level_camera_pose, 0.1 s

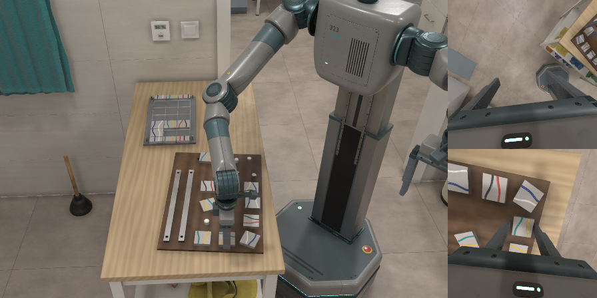R 6 1233 986, 0 100 1, -1 1 -100, 66. L 483 785 723, 0 100 0, -73 0 68, 128. Base. Camera 1262, 0 65 76, 100 0 0
R502808496500600501499501400066 L621696431500600500427500568128 B500500500

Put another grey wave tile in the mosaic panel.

R502808497500600500499500400046
